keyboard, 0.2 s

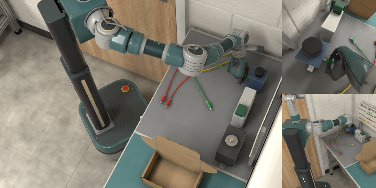R 297 1808 974, 40 91 8, -45 27 -85, 0, tips 18 38 105, 18 61 106, 6 45 62, -10 43 56, -22 42 50. Base. Camera 1845, -9 89 45, 99 10 0

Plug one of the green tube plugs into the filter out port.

> d1 s1
